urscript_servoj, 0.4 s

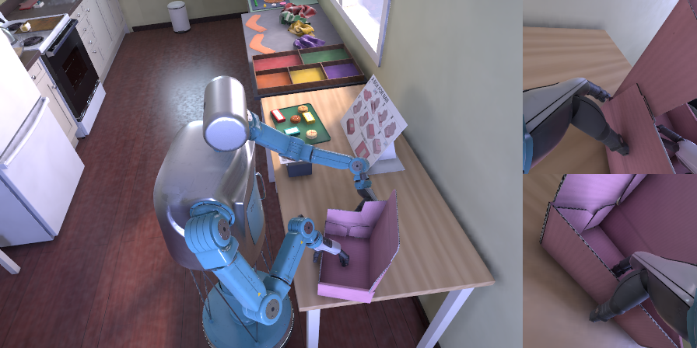R joints 27 16 -64 111 -6 -93 64, 381 -42 18, -4 -6 -100, 100 -1 -4, 85, tips 14 0 126, 20 98 126, 3 103 124. L joints 41 24 -35 74 75 -66 37, 515 79 83, -41 -76 -51, -87 16 47, 96, tips 8 7 124, 21 -103 125, 4 -106 125. Torso joints 345. Base. Camera 314 -748 1166, -14 70 -70, 99 10 -9
servoj([0.4779, 0.2820, -1.1219, 1.9318, -0.1060, -1.6297, 1.1118]) # right
rq_move(28) # right
set_thumb([0.014, 0.000, 0.126]) # right
set_index([0.020, 0.098, 0.126]) # right
set_middle([0.003, 0.103, 0.124]) # right
servoj([0.7118, 0.4140, -0.6171, 1.2902, 1.3117, -1.1442, 0.6496]) # left
rq_move(0) # left
set_thumb([0.008, 0.007, 0.124]) # left
set_index([0.021, -0.103, 0.125]) # left
set_middle([0.004, -0.106, 0.125]) # left
set_torso([0.345])
set_base([0.000, 0.000, 0.0000])

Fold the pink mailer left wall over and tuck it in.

servoj([0.4815, 0.2726, -1.1130, 1.8942, -0.0658, -1.6234, 1.0972]) # right
rq_move(32) # right
set_thumb([0.015, 0.000, 0.125]) # right
set_index([0.021, 0.099, 0.127]) # right
set_middle([0.005, 0.100, 0.125]) # right
servoj([0.4992, 0.4586, -0.6285, 1.6168, 0.9398, -0.8699, 0.9639]) # left
set_thumb([0.026, 0.013, 0.122]) # left
set_index([0.021, -0.106, 0.124]) # left
set_base([0.000, 0.000, -0.0005])
